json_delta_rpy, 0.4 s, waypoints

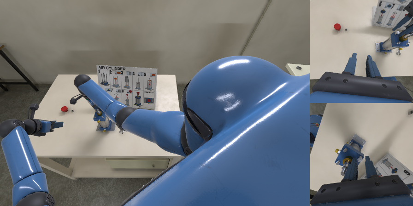R 683 -200 169, 1 0 -100, 100 -6 1, 25. L 723 10 207, 31 -48 -82, -84 -54 0, 30. Base. Head -48 52. Camera 82 -55 877, 41 -46 -79, -74 -67 0

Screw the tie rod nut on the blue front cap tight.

{"right": {"position": {"x": 5.0, "y": -12.8, "z": 0.5}, "rotation": {"roll": -0.2, "pitch": 0.3, "yaw": 19.8}, "grip": 0.19}, "left": {"position": {"x": -0.8, "y": -0.4, "z": 0.6}}, "base": {"forward": 0.0, "left": 0.1, "turn_left": 0.0}, "head": {"pan": 0.1, "tilt": 0.0}}
